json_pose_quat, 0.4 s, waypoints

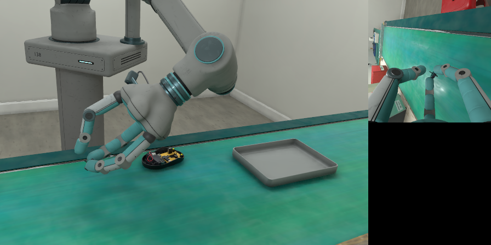R 588 433 75, 44 -63 -64, -25 60 -76, 22, tips 0 -21 179, 18 11 179, -18 10 179. Camera 1062 753 388, -88 -28 -39, -33 94 8
{"arm": {"position": [0.588, 0.433, 0.075], "rotation": [0.157, -0.210, 0.880, -0.395], "gripper": 0.022, "thumb": [0.000, -0.021, 0.179], "index": [0.018, 0.011, 0.179], "middle": [-0.018, 0.010, 0.179]}}

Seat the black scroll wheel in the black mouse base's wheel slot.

{"arm": {"position": [0.565, 0.444, 0.083], "rotation": [0.134, -0.153, 0.910, -0.361], "gripper": 0.008, "thumb": [0.000, -0.021, 0.178], "index": [0.013, 0.010, 0.177], "middle": [-0.014, 0.010, 0.177]}}
